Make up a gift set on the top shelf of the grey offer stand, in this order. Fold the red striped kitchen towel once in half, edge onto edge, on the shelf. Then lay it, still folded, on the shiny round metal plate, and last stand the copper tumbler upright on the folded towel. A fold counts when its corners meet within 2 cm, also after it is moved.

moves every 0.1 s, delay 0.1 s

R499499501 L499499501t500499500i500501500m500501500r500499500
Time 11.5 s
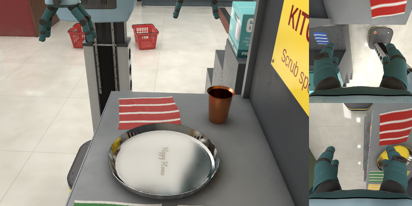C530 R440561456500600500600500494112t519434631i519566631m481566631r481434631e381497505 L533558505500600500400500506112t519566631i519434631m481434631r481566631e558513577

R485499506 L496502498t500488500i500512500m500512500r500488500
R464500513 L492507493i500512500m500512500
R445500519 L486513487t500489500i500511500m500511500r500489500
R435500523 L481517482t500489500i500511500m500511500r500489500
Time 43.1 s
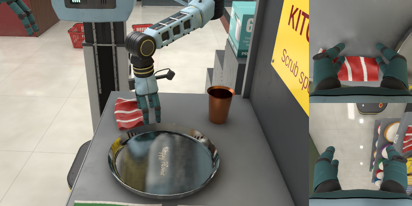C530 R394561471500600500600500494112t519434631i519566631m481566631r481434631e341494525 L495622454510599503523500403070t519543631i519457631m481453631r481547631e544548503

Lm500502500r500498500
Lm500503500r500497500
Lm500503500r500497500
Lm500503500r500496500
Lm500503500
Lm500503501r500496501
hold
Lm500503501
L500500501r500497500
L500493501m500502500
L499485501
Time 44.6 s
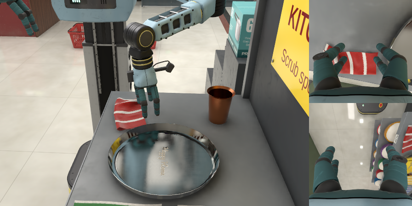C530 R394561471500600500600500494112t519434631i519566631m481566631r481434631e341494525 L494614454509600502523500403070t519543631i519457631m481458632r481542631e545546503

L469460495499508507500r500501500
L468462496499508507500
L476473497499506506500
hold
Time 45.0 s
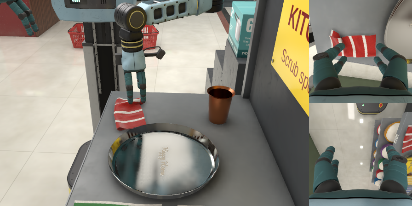C530 R394561471500600500600500494112t519434631i519566631m481566631r481434631e341494525 L484602452502600500514500401070t519543631i519457631m481457632r481543631e542542501

L496494500
L499498501
hold
hold
hold
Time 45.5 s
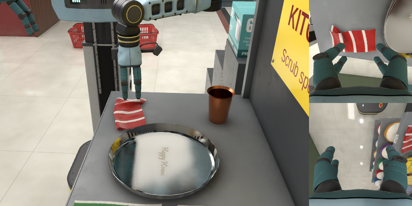C530 R394561471500600500600500494112t519434631i519566631m481566631r481434631e341494525 L482600452500600500512500401070t519543631i519457631m481457632r481543631e541542500

hold
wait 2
L507511511500505498500
L515522520500511495500
L521530528500515494500
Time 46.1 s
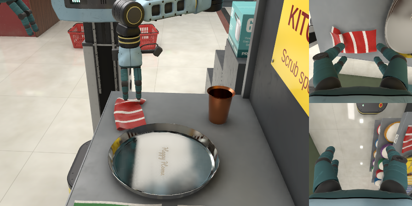C530 R394561471500600500600500494112t519434631i519566631m481566631r481434631e341494525 L483602453501600500509500400071t519543631i519457631m481457632r481543631e542542501

L523532530500516494500
L521532528500514494500
L518530523500512495500
L512525515500508496500e505504506
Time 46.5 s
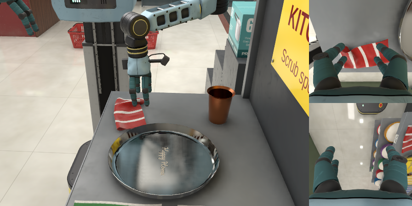C530 R394561471500600500600500494112t519434631i519566631m481566631r481434631e341494525 L491612463508600499492500400071t519543631i519457631m481457632r481543631e547545506

L506520509
L502515504
L500512502
L500510501
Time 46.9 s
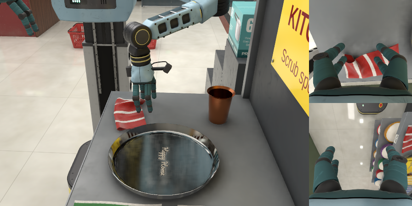C530 R394561471500600500600500494112t519434631i519566631m481566631r481434631e341494525 L493619465511599499486500401071t519543631i519457631m481457632r481543631e549546508

L500508501
L500505501
hold
Lr500501500
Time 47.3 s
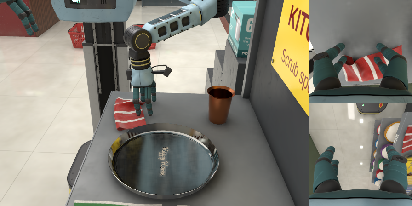C530 R394561471500600500600500494112t519434631i519566631m481566631r481434631e341494525 L493622465510599498486500401071t519543631i519457631m481457632r481543631e548547507

Lm500499499
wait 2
Lt500512500i500488500m500488500r500514500
L500501501r500517499
Lr500517499
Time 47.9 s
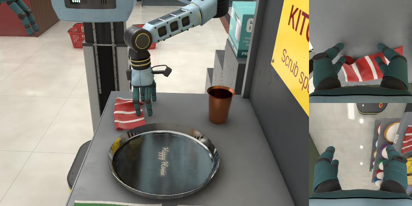C530 R394561471500600500600500494112t519434631i519566631m481566631r481434631e341494525 L493622465510599498486500401082t519550631i519452631m481451631r481549631e549547508

Li500495500m500494500r500511499
hold
Lm500496500
Lr500501500
Lr500498500
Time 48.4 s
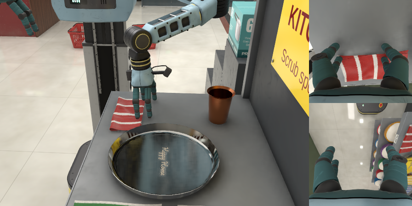C530 R394561471500600500600500494112t519434631i519566631m481566631r481434631e341494525 L493622465510599499486500401095t519555631i519444631m481444631r481562630e548547508

L500501501r500497500
Lr500496501
Lr500495501
Lm500501500r500494501
Lr500494501
Lr500494501
hold
Lm500502500r500495501
Lr500495501
Lt500504500i500497500m500498500r500499501
hold
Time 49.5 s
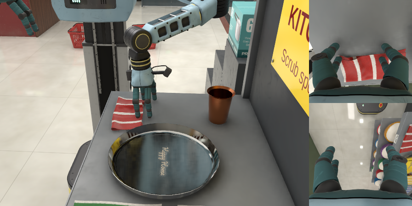C530 R394561471500600500600500494112t519434631i519566631m481566631r481434631e341494525 L493622465510599498486500401095t519555631i519444631m481444631r481556631e548547508

Lm500497500r500501501
Lm500498500r500501501
Lr500501501
Lr500501501
L500502501
hold
L500501501
L500494501m500500501
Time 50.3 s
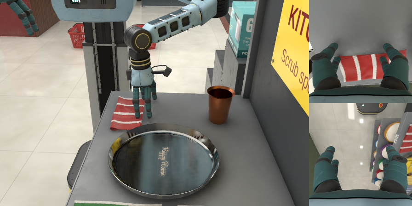C530 R394561471500600500600500494112t519434631i519566631m481566631r481434631e341494525 L493622466510599498486499401102t519559631i519441631m481440631r481559632e549547508

L500485500r500500499
L497475497501499501500m500501500
L492469493500498502500
L483465485500495504500
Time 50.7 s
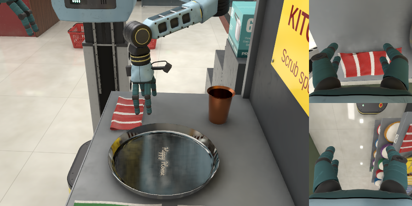C530 R394561471500600500600500494112t519434631i519566631m481566631r481434631e341494525 L492617465510600499487500401102t519559631i519441631m481441631r481559631e549546508

L476464478501493505500
L470462472501491507500
L470463472501491507500
L478473480500493505500
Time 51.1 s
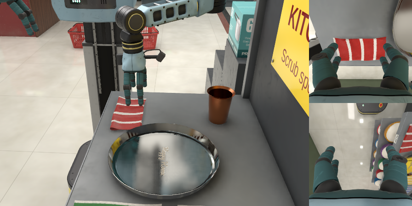C530 R394561471500600500600500494112t519434631i519566631m481566631r481434631e341494525 L484605457504600500495500400102t519559631i519441631m481441631r481559631e545543503

hold
hold
hold
hold
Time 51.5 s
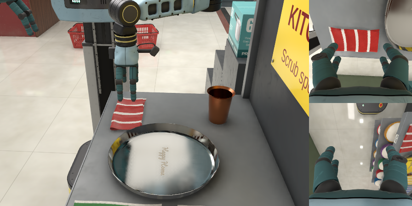C530 R394561471500600500600500494112t519434631i519566631m481566631r481434631e341494525 L480600453500600500500500400102t519559631i519441631m481441631r481559631e541542500

hold
L499505498t500488500i500512500m500512500r500488500
L499510495500501500500
L499514493t500489500i500511500m500512500r500488500
L498515492t500489500i500511500m500512500r500488500
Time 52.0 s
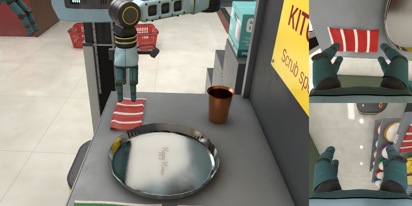C530 R394561471500600500600500494112t519434631i519566631m481566631r481434631e341494525 L480601452500600500500500400086t519550631i519449631m481449631r481551631e540542499

L498515492t500488500i500511500m500512500r500488500
L498515492t500489500i500511500m500512500r500488500e494503496
L499515492499501500500t500488500i500511500m500512500r500488500
L499515492t500488500i500512500m500512500r500488500
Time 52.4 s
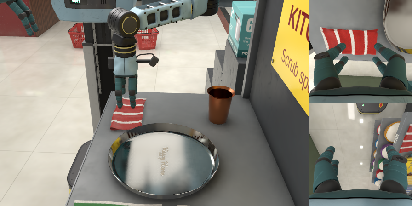C530 R394561471500600500600500494112t519434631i519566631m481566631r481434631e341494525 L479606449500600501499501400060t519537631i519461631m481462631r481538631e538544498

L499515492t500489500i500512500m500512500r500488500
L498516492500501500500t500494500i500505500m500505500r500495500
L498515492t500497500i500506500m500505500r500495500
L499515492t500496499i500506499m500505499r500495499
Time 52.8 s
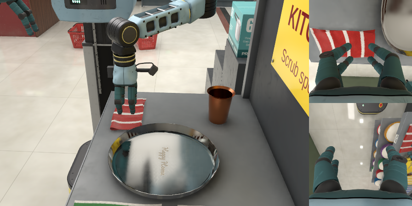C530 R394561471500600500600500494112t519434631i519566631m481566631r481434631e341494525 L479612446500600500498500400036t519524631i519473632m481474631r481526631e536546496

L499510495t500491497i500513496m500513496r500487496
Lt500501500i500502500m500501500r500499500
Lt500503501
hold
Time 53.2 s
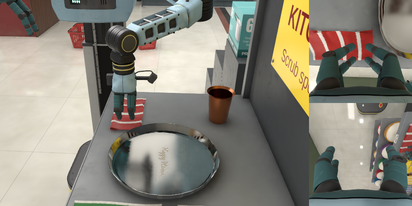C530 R394561471500600500600500494112t519434631i519566631m481566631r481434631e341494525 L479616444500600501498501400021t519519630i519481630m481482629r481518629e534547495

hold
L500506501
L500513501i500499500
L500516501
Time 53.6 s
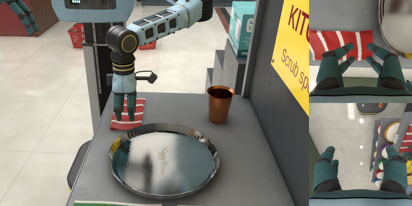C530 R394561471500600500600500494112t519434631i519566631m481566631r481434631e341494525 L479616444500600500498500400029t519523631i519478631m481478631r481522631e533548495

L500514501
L500510501
L500507501
hold
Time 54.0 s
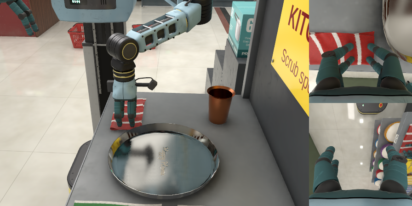C530 R394561471500600500600500494112t519434631i519566631m481566631r481434631e341494525 L479621444500600500498500400030t519523631i519477631m481478631r481522631e533550495

L500502501
Lr500501500
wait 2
Lt500495500i500506500m500505500r500496500
hold
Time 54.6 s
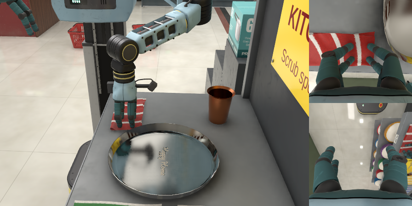C530 R394561471500600500600500494112t519434631i519566631m481566631r481434631e341494525 L479622444500600500498500400030t519523631i519477631m481477631r481522631e533550495

Lt500495500m500505500r500496500
Lt500495500i500506500m500505500r500496500
Lt500495500i500505500m500505500r500496500
Lt500496500i500505500m500505500r500496500
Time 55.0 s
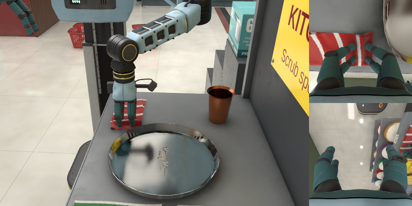C530 R394561471500600500600500494112t519434631i519566631m481566631r481434631e341494525 L478622443500600500498500400018t519517631i519483631m481483631r481518631e532550495

Lt500496500i500505500m500505500r500496500
Lt500496500i500505500m500505500r500496500
Lt500496501i500505500m500505500r500496501
Lt500496501i500505500m500505500r500496501
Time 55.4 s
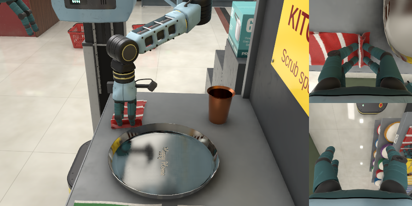C530 R394561471500600500600500494112t519434631i519566631m481566631r481434631e341494525 L478622444500600500498500400006t519511631i519489631m481488631r481514631e532550495

Lt500495500i500506500m500506500r500495500
Lt500498499i500507499m500506499r500494499
Li500503499m500508499r500493499
Lt500490496i500514494m500513494r500487495
Lt500477488i500531480m500531480r500469481
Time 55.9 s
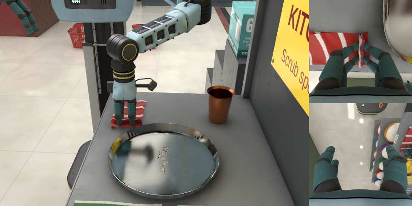C530 R394561471500600500600500494112t519434631i519566631m481566631r481434631e341494525 L478622444500600500498500400004t519510632i519490633m481490633r481513632e533550495

Lt500468478i500544462m500543462r500456464
Lt500467476i500546457m500543459r500456460
Li500545458
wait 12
L500494503
L500480505
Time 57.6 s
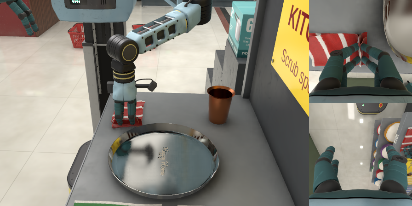C530 R394561471500600500600500494112t519434631i519566631m481566631r481434631e341494525 L478622444500600500498500400000t518507631i519492632m481494631r481509631e533550495

L501466506
L502458506
L504455503500497500500
L506454497500492500500
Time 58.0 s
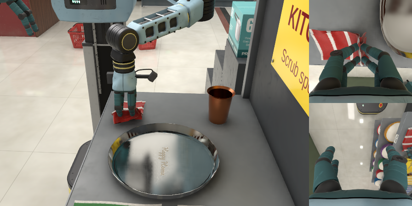C530 R394561471500600500600500494112t519434631i519566631m481566631r481434631e341494525 L479613445500600500498500400000t518507631i519492632m481494631r481509631e535547496

L509454491500487500500
L511455486500482500500
L513455483500480500500
L514455482500479500500
